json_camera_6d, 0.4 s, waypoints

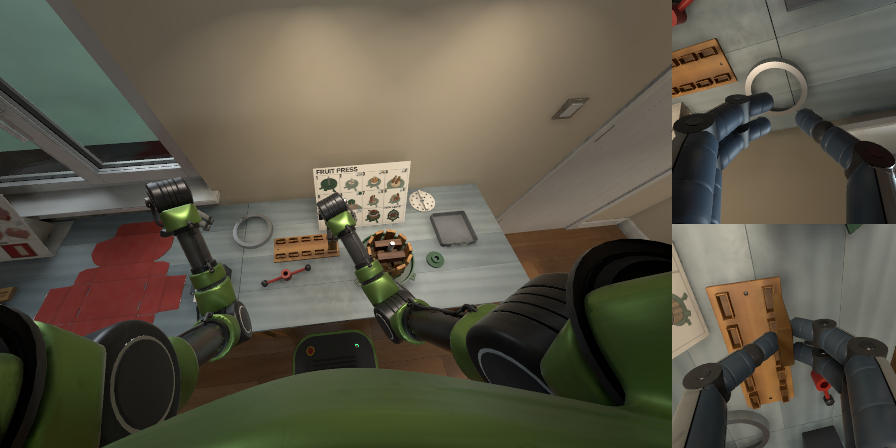R -15 43 884, 1 65 76, 9 76 -65, 6, tips 0 -11 145, 12 12 146, -12 12 146. L -447 -1 743, 4 36 93, -97 -21 13, 19, tips 0 18 145, 12 -17 147, -12 -18 147. Base. Head -6 59. Camera 950, 0 -51 -86
{"right": {"position": [-0.015, 0.043, 0.884], "rotation": [0.996, -0.075, 0.049, 0.089, 0.759, -0.645], "gripper": 0.006, "thumb": [0.000, -0.011, 0.145], "index": [0.012, 0.012, 0.146], "middle": [-0.012, 0.012, 0.146]}, "left": {"position": [-0.447, -0.001, 0.743], "rotation": [-0.242, 0.909, -0.341, -0.969, -0.211, 0.126], "gripper": 0.019, "thumb": [0.000, 0.018, 0.145], "index": [0.012, -0.017, 0.147], "middle": [-0.012, -0.018, 0.147]}, "base": [0.000, 0.000, 0.000], "head": [-0.101, 1.029]}

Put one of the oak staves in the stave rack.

{"right": {"position": [-0.018, 0.056, 0.908], "rotation": [0.993, -0.100, 0.058, 0.115, 0.789, -0.604], "gripper": 0.000, "thumb": [0.000, 0.007, 0.136], "index": [0.012, -0.004, 0.139], "middle": [-0.012, -0.004, 0.138]}, "left": {"position": [-0.447, -0.002, 0.743], "rotation": [-0.242, 0.909, -0.341, -0.969, -0.211, 0.126], "gripper": 0.020, "thumb": [0.000, 0.019, 0.145], "index": [0.012, -0.018, 0.147], "middle": [-0.012, -0.018, 0.147]}, "base": [0.000, 0.000, 0.000], "head": [-0.101, 1.029]}
